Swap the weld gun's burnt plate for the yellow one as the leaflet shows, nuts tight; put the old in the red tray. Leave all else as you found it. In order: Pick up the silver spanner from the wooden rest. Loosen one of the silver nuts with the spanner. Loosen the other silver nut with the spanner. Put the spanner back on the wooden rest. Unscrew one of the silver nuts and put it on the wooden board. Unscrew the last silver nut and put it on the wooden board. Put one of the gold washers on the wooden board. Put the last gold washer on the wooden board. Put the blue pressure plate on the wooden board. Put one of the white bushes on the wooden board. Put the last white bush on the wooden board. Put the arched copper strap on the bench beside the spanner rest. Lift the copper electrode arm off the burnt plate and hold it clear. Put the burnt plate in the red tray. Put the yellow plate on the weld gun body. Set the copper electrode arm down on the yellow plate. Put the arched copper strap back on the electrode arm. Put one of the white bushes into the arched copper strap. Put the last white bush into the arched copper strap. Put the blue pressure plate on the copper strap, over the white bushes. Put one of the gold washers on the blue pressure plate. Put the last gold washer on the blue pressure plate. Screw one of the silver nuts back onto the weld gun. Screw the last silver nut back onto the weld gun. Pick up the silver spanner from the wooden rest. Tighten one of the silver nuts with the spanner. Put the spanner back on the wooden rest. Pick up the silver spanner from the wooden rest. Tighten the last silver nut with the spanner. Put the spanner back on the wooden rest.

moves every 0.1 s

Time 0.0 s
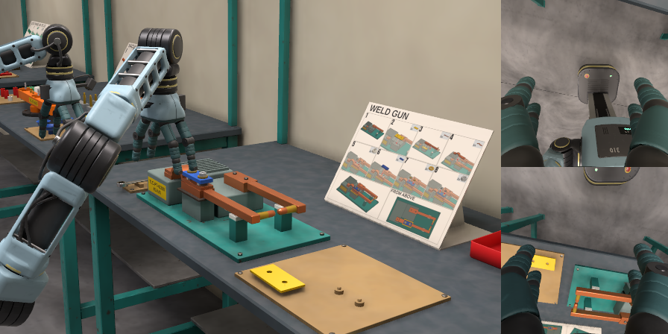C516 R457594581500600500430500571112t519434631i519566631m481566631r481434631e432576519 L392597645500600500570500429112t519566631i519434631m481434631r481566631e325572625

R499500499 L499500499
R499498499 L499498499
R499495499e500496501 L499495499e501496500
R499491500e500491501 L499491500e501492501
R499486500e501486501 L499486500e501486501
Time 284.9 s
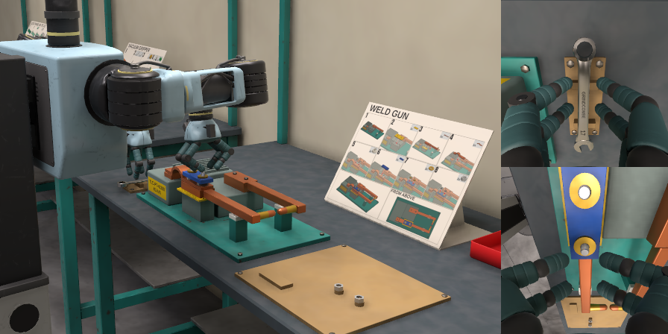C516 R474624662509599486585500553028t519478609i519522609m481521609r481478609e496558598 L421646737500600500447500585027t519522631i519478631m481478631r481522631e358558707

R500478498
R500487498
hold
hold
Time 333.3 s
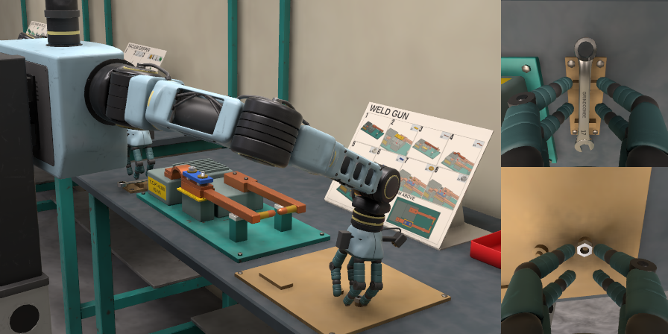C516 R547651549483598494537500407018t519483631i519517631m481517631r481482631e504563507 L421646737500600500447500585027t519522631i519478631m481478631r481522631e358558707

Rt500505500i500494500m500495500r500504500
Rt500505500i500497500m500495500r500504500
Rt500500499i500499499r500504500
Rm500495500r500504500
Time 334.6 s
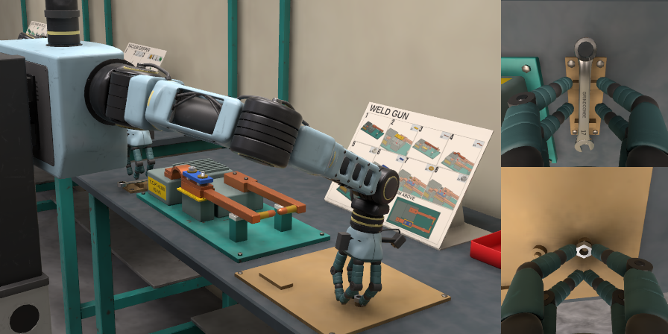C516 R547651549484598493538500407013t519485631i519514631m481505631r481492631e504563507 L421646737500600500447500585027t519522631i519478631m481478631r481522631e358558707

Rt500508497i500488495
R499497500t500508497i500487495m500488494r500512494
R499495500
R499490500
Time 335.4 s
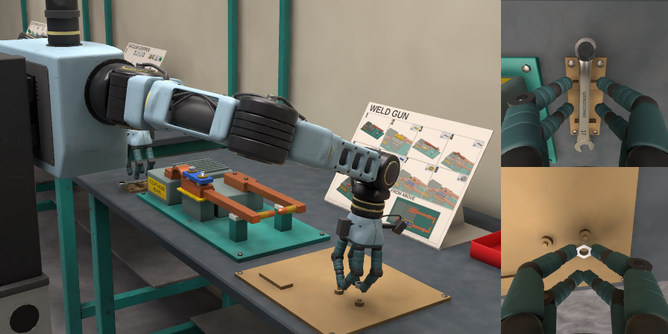C516 R547642549484599493538500407012t519485630i519514631m481504630r481493630e502561504 L421646737500600500447500585027t519522631i519478631m481478631r481522631e358558707

R490429513500493501500
R481432527500485501500
R472441541500478501500
R464459555499471501500
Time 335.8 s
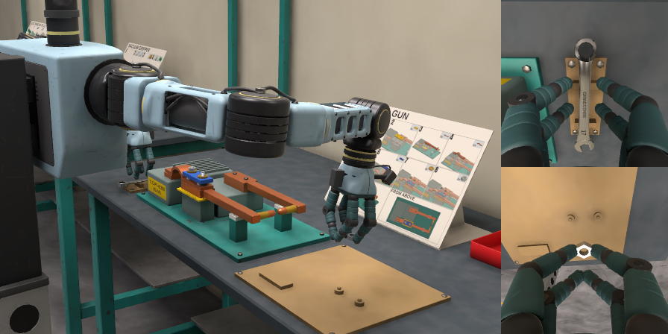C516 R542620556486599492550500414012t519485630i519514631m481504630r481493630e501558503 L421645737500600500447500585027t519522631i519478631m481478631r481522631e358558707

R458475564499466501500e522495530 Le501500501
R454488568500463501500e528496539
R453495570500462501500e529496546
R452498570501462501500e528498553
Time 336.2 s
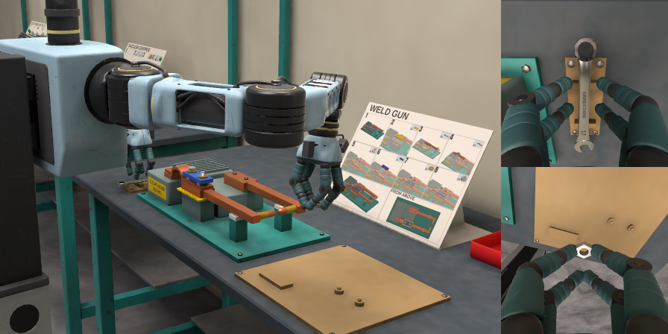C516 R529614578490598486580499440012t519485630i519514631m481504630r481493630e508557514 L421646737500600500447500585027t519522631i519478631m481478631r481522631e358558707

R452499570501462501500e525498561
R451499570501462501500e522499567
R451500571501462500500e518499573
R452500571501462500500e511498576
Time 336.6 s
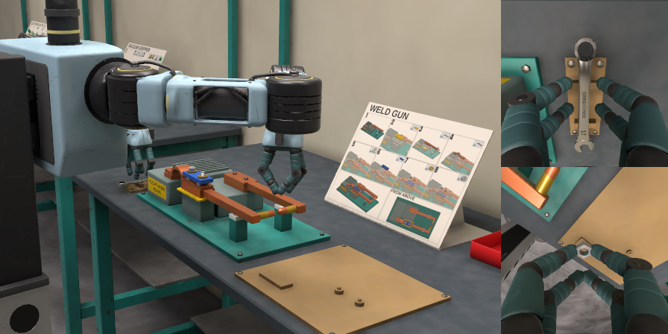C516 R514613601497598482598500479012t519485630i519514631m481504630r481493630e516557534 L421646737500600500447500585027t519522631i519478631m481478631r481522631e358558707

R452500571501462500500e504497580
R452500570501461501500
R451499570501461501500
R451499570501461501500
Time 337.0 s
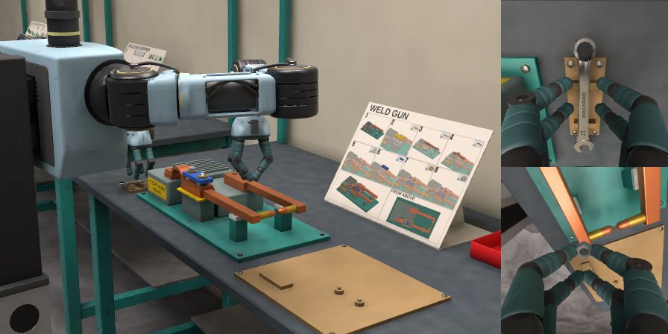C516 R499613625504598482597500522012t519485630i519514631m481504630r481493630e517556561 L421646737500600500447500585027t519522631i519478631m481478631r481522631e358559707

R451500569501462500500
R452500568502463500500
R454501565502464500500
R461504556502471501500
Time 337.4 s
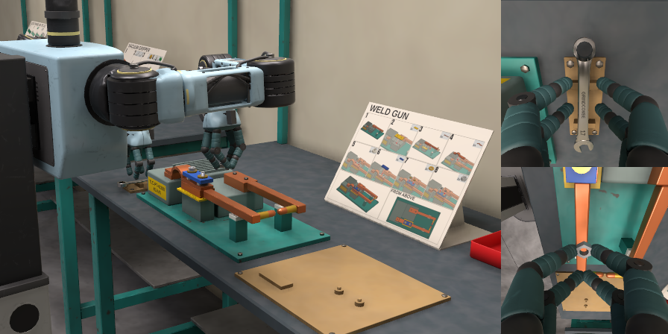C516 R484613648511598485580501560012t519485630i519514631m481504630r481493630e507556585 L421646737500600500447500585027t519522631i519478631m481478631r481522631e358559707

R468509544502479500500
R476513532
R483514523501494500500
R490510514
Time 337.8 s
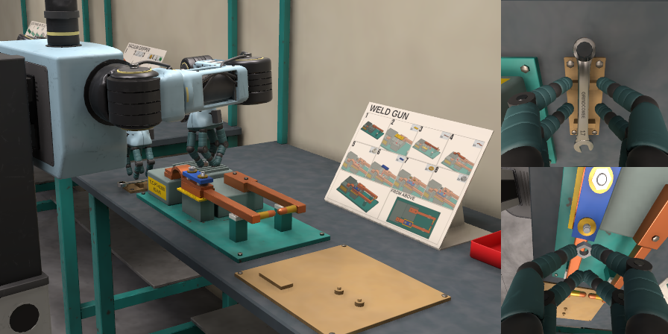C516 R476617661513598488568500574012t519485630i519514631m481504630r481493630e498557597 L421646737500600500447500585027t519522631i519478631m481478631r481522631e358559707

R494506507
hold
hold
R500500498501500500500
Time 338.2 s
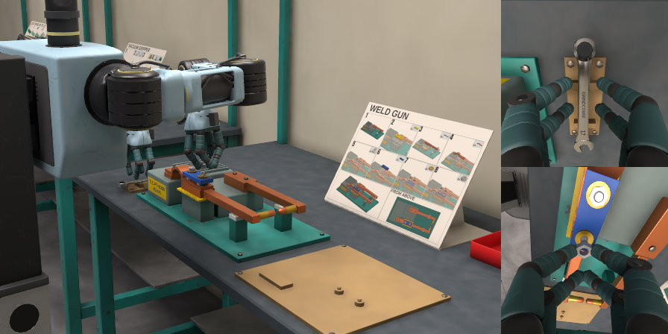C516 R474618663513598488567500575012t519485630i519514631m481504630r481493630e496558599 L421646737500600500447500585027t519522631i519478631m481478631r481522631e358559707

hold
hold
hold
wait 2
R500499497
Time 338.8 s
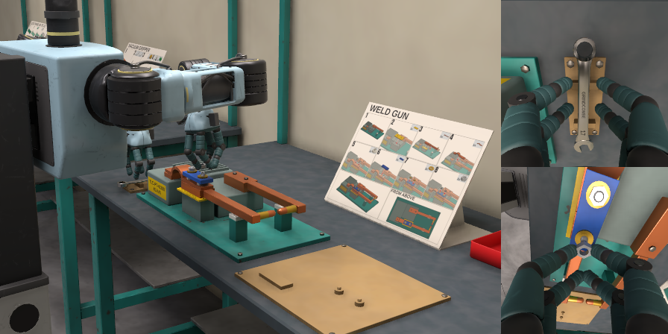C516 R474619663513598488567500575012t519485630i519514631m481504630r481493630e496558599 L421646737500600500447500585027t519522631i519478631m481478631r481522631e358559707

hold
hold
R500499498
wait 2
R500503499
R500507499
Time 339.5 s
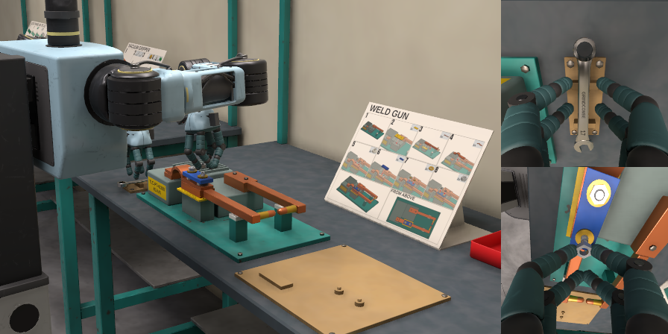C516 R475619663513598488567500574012t519485630i519514631m481504630r481493630e496558598 L421646737500600500447500585027t519522631i519478631m481478631r481522631e358559707

R500508499
R500507499
R500506499
R499505498500504500500
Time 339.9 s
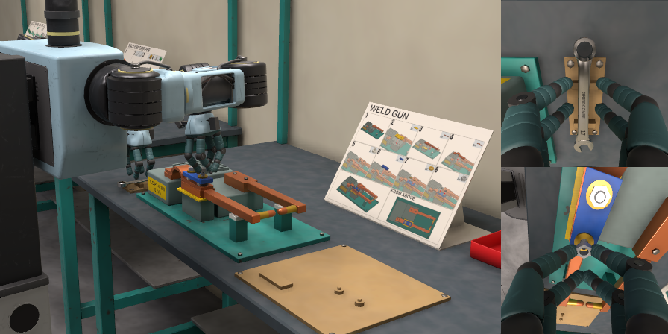C516 R475621663513598488567500575012t519485630i519514631m481504630r481493630e496560599 L421646737500600500447500585027t519522631i519478631m481478631r481522631e358559707

R497504496500521500500
R495502494500542500500
R493501494500557500500
R491500495500564500500
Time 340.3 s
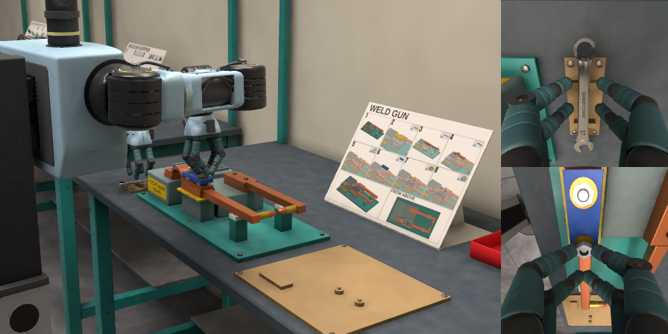C516 R473622662508598485589500545012t519486630i519514631m481504630r481493630e496561599 L421646737500600500447500585027t519522631i519478631m481478631r481522631e358559707

R491500497500566500500
R491500498500567500500
R491500500500568500500
R491500501500568500500
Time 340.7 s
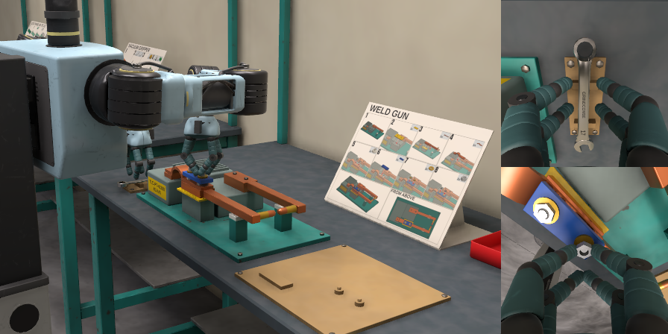C516 R470622662495599484596500471012t519486630i519514631m481504630r481493630e497563598 L421646737500600500447500585027t519522631i519478631m481478631r481522631e358559707

R492500503500567500500
R493500504500567500500
R495500506500567501500
R496500507500567501500
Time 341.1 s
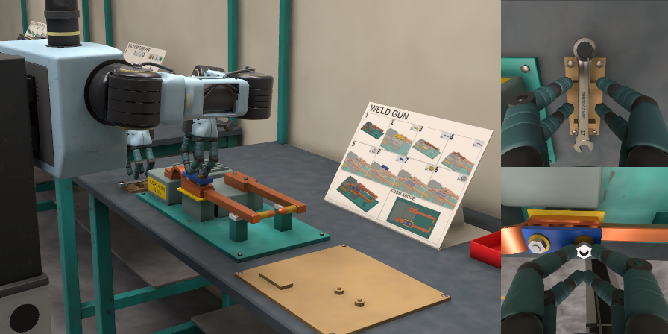C516 R467623664485599492548500412012t519486630i519514631m481504630r481493630e499565595 L421646737500600500447500585027t519522631i519478631m481478631r481522631e358559707

R498500507500567501500
R499500507500567500500
R501500507500568500500
R503500507500567500500
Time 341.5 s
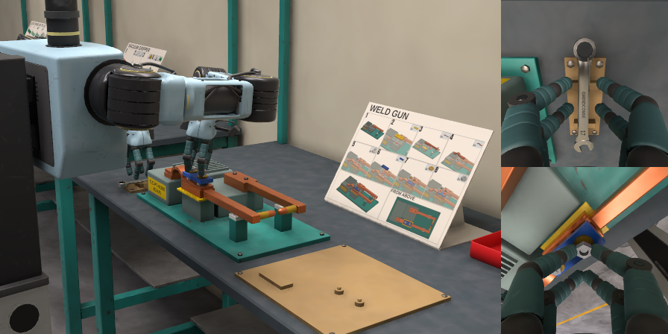C516 R467623667484599505474500403012t519486630i519514631m481504630r481493630e502565592 L421646737500600500447500585027t519522631i519478631m481478631r481522631e358559707

R505500506500567501500
R506500505500567501500
R507500504500568501500
R508500503500568500500
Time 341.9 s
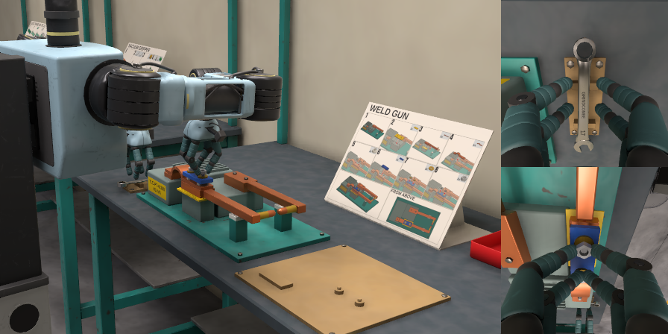C516 R469623670491599515414500449012t519486630i519514631m481504630r481493630e503564591 L421646737500600500447500585027t519522631i519478631m481478631r481522631e358559707

R508500501500567500500
R509500499500567500500
R509500497501567500500
R508500496501564500500
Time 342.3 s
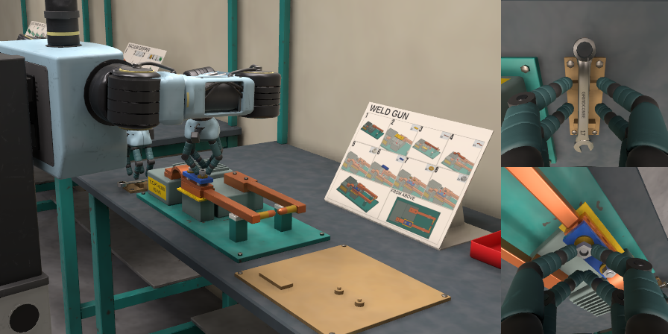C516 R472623670504599517403500523012t519486630i519514631m481504630r481493630e502563591 L421646737500600500447500585027t519522631i519478631m481478631r481522631e358559707

R505500496500546500500
R503500497500526500500
hold
hold
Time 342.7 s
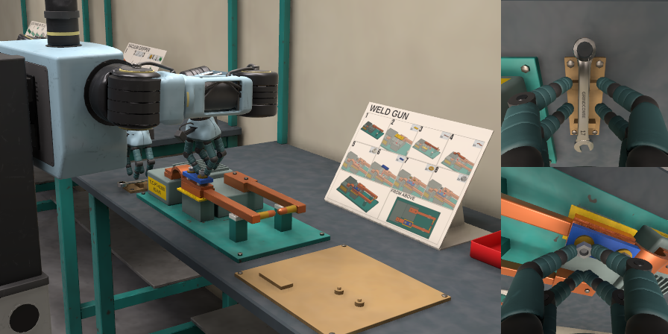C516 R474623670510599514420500560012t519486630i519514631m481504630r481493630e501563593 L421646737500600500447500585027t519522631i519478631m481478631r481522631e358559707

hold
hold
R497499500500475500500t500504499i500493498m500494498r500506498
R494499501500450500500t500501500i500501500m500501500r500501500
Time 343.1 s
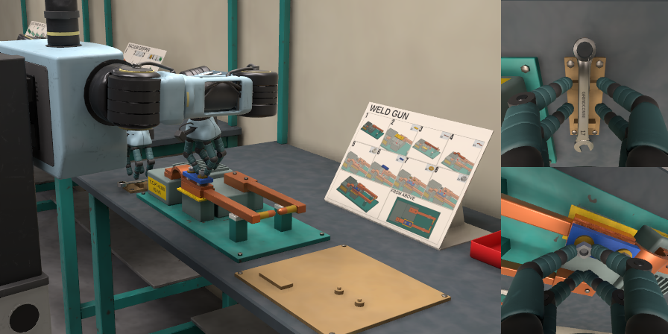C516 R474623670510599514417500556012t519485630i519514631m481504631r481493630e501563593 L421646737500600500447500585027t519522631i519478631m481478631r481522631e358559707

R491499500501431500500t500498500i500502500m500502500r500498500
R490499499501424500500t500496500i500504500m500504500r500496500
R489499497501423500500t500495500i500504500m500504500r500495500
R490499496501422500500m500503500r500496500
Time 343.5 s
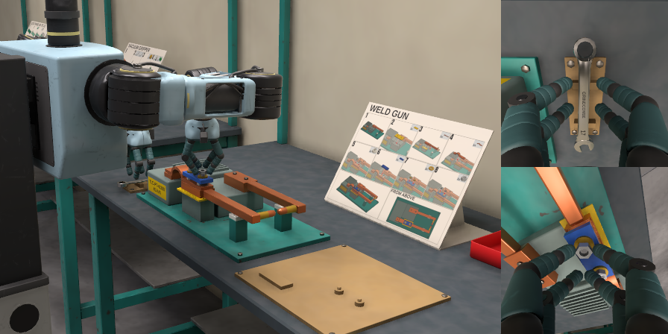C516 R470623670496599517402500478020t519481631i519518631m481508631r481489631e503564591 L421646737500600500447500585027t519522631i519478631m481478631r481522631e358559707

R491500494501422500500i500501500m500505500r500495500
R493500492500422500500t500502500m500509500r500494500
R495499490500422500500t500502500
R496499488500422500500r500496500
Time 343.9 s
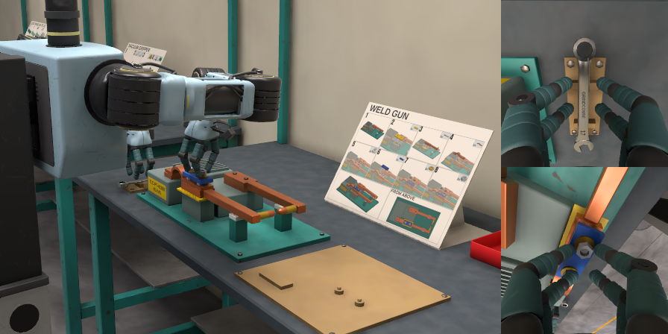C516 R468623668485599507456500410022t519481631i519519631m481515631r481483631e502565592 L421646737500600500447500585027t519522631i519478631m481478631r481522631e358559707

R498499488501422500500m500503500
R500500488501422500500m500502500
R503500489501422500500
R505499489500422500500
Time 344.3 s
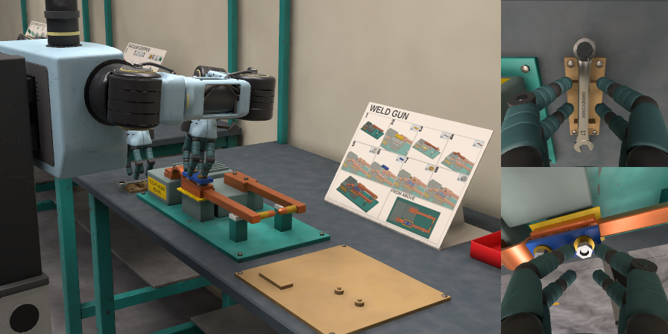C516 R467623664484599493542500409021t519482631i519519631m481519631r481481631e499565595 L421646737500600500447500585027t519522631i519478631m481478631r481522631e358559707

R507499491500422500500
R508499493500422500500t500499500
R509499495500422500500
R510499497500422500500
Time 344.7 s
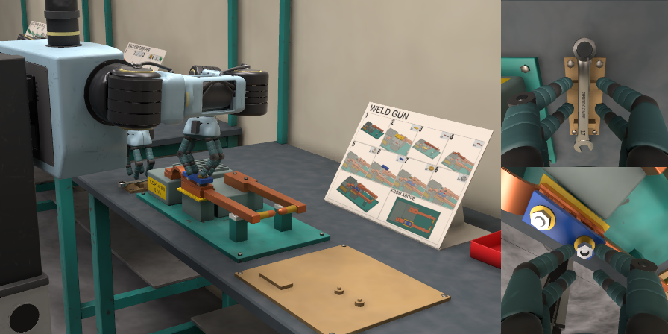C516 R470623662496599483597500476022t519481631i519519631m481519631r481481631e496563598 L421646737500600500447500585027t519522631i519478631m481478631r481522631e358559707

R510499499500422500500
R510500501500422500500
R509500503500422499500
R507499506501422499500t500504500i500495500m500496500r500504500
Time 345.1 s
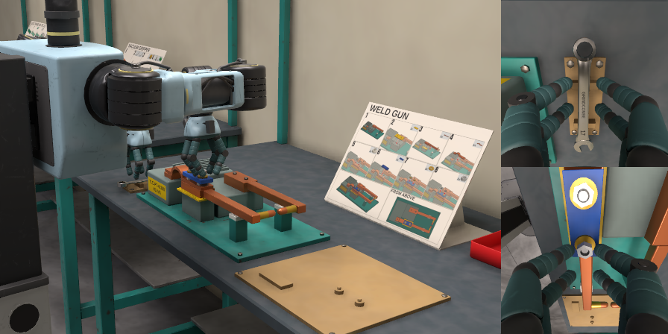C516 R474623663510599486579500561022t519481631i519519631m481519631r481481631e496561599 L421646737500600500447500585027t519522631i519478631m481478631r481522631e358559707

R505499507500422500500
R504499507500431500500t500502500i500499500m500498500r500501500
R501499502500472500500t500502499i500494498m500495498r500504498
R499500496500520500500t500505498i500489496m500491497r500509497
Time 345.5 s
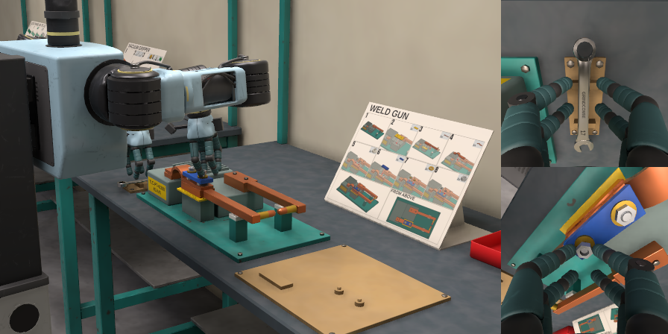C516 R475623665517599497517500599017t519483631i519517631m481515631r481484631e497559597 L421646737500600500447500585027t519522631i519478631m481478631r481522631e358559707

R497500491500556500500t500507497i500486494m500488495r500512495
R495500490500572500500i500488495
R492499491500576500500t500508497i500487495m500493497r500507497
R491499492500577500500m500496499r500504499
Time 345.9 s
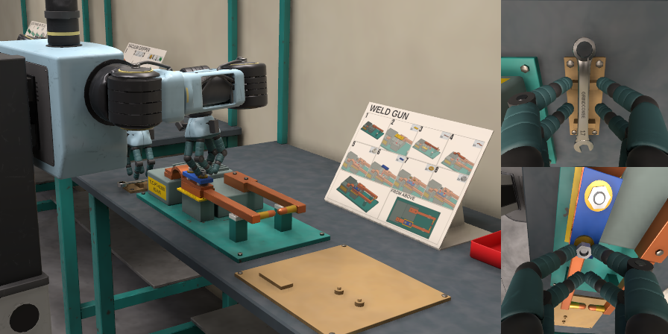C516 R474623663511599487576500565013t519485630i519514631m481506627r481493627e496560599 L421646737500600500447500585027t519522631i519478631m481478631r481522631e358559707

R490499494500578500500
R489499496500578500500t500507498
R489499499500578500500
R490499501500578500500
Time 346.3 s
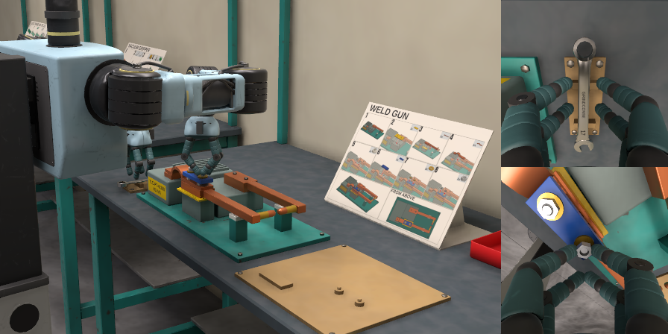C516 R470623662497599483598500481013t519485630i519515631m481506628r481493628e496563598 L421646737500600500447500585027t519522631i519478631m481478631r481522631e358559707

R491499503500578500500
R492499505500578501500
R494499507500578501500
R496499508500578501500i500489496m500497499r500503499
